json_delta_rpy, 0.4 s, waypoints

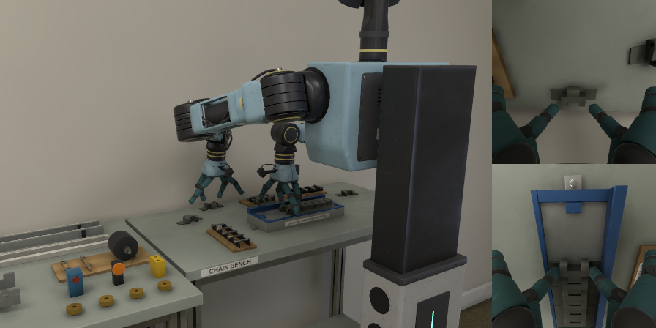R 363 16 52, -1 1 -100, 100 0 -1, 112, tips 19 -92 115, 19 92 115, -19 28 134, -19 -28 134. L 579 133 41, 12 0 -99, -4 100 -1, 112, tips 19 92 115, 19 -91 115, -19 -30 131, -19 30 132. Base. Camera -739 828 483, 83 -51 -22, -52 -85 1

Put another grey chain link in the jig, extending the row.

{"right": {"position": {"x": -1.3, "y": 0.2, "z": 11.2}, "rotation": {"roll": 0.1, "pitch": 0.3, "yaw": 0.0}, "thumb": {"thumb_x": 0.0, "thumb_y": -0.1, "thumb_z": -0.6}, "index": {"index_x": 0.0, "index_y": -0.1, "index_z": 0.5}, "middle": {"middle_x": 0.0, "middle_y": 7.8, "middle_z": -3.5}, "ring": {"ring_x": 0.0, "ring_y": 0.5, "ring_z": -0.1}}, "left": {"position": {"x": 0.1, "y": 0.2, "z": 0.0}, "rotation": {"roll": 0.1, "pitch": 0.0, "yaw": 0.0}, "thumb": {"thumb_x": 0.0, "thumb_y": -0.3, "thumb_z": -0.1}, "index": {"index_x": 0.0, "index_y": -0.2, "index_z": -0.4}, "middle": {"middle_x": 0.0, "middle_y": -0.1, "middle_z": -0.1}, "ring": {"ring_x": 0.0, "ring_y": 0.1, "ring_z": 0.4}}, "base": {"forward": -0.1, "left": 0.0, "turn_left": 0.0}}
